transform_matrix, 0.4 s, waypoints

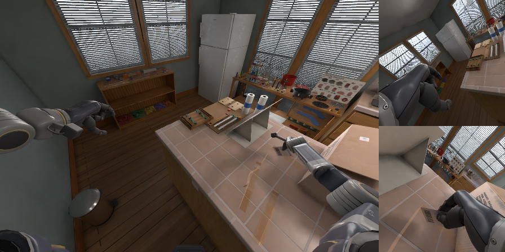R 629 -606 1029, 15 -14 -98, 71 -68 20, 0, tips 15 41 123, 20 51 126, 5 49 125, -13 47 122, -27 49 109. L 471 297 1376, 43 -9 -90, -88 18 -43, 40, tips 15 -9 124, 15 -84 125, 6 -44 74, -10 -40 66, -21 -40 59. Base. Head 0 41. Camera 118 0 1672, 75 0 -66, 0 -100 0
right matrix: 0.689 0.709 0.150 0.629 0.725 -0.675 -0.138 -0.606 0.003 0.203 -0.979 1.029; gripper: 0.000; thumb: 0.015 0.041 0.123; index: 0.020 0.051 0.126; middle: 0.005 0.049 0.125; ring: -0.013 0.047 0.122; little: -0.027 0.049 0.109
left matrix: -0.199 -0.883 0.426 0.471 -0.980 0.178 -0.087 0.297 0.001 -0.435 -0.900 1.376; gripper: 0.040; thumb: 0.015 -0.009 0.124; index: 0.015 -0.084 0.125; middle: 0.006 -0.044 0.074; ring: -0.010 -0.040 0.066; little: -0.021 -0.040 0.059
base: 0.000 0.000 0.000
head: 0.001 0.721

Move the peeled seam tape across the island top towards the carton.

right matrix: 0.689 0.709 0.150 0.629 0.725 -0.674 -0.140 -0.605 0.002 0.205 -0.979 1.006; thumb: 0.015 0.065 0.111; index: 0.019 0.033 0.117; middle: 0.005 0.043 0.121; ring: -0.013 0.046 0.121
left matrix: -0.199 -0.883 0.426 0.472 -0.980 0.178 -0.088 0.298 0.001 -0.435 -0.900 1.375; gripper: 0.041; thumb: 0.014 -0.009 0.124; little: -0.021 -0.040 0.058
head: 0.001 0.720
